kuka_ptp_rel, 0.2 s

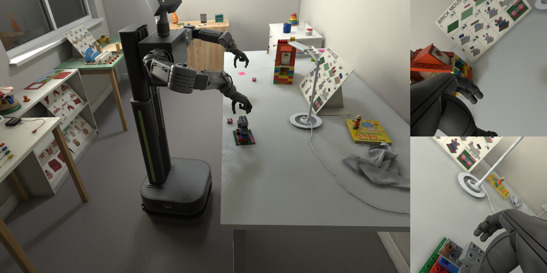R joints 103 56 -122 132 42 -58 82, 454 -162 876, 0 1 -100, 98 19 1, 48, tips 12 9 105, 20 69 105, 5 70 105, -8 34 51, -18 34 45. L joints 111 103 -117 131 56 -60 47, 401 401 907, 0 0 -100, -98 -18 0, 52, tips 13 -7 104, 20 -71 105, 6 -72 105, -8 -34 55, -18 -33 50. Torso joints 667. Base. Camera 554 -1363 1527, -20 81 -55, 98 20 -6

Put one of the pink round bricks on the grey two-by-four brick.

R: PTP_REL {A1 -3.36, A2 -10.11, A3 2.74, A4 3.34, A5 -1.72, A6 -10.90, A7 13.36}
R: GRIP(49.4)
R: SET_ring({ring_x 0.1, ring_y 0.0, ring_z 1.2})
R: SET_little({little_x 0.3, little_y -1.4, little_z 3.8})
L: PTP_REL {A1 -0.28, A2 -0.08, A3 -0.58, A4 -0.12, A5 -0.70, A6 0.62, A7 0.40}
L: GRIP(51.9)
SET_torso({t1 3.9})
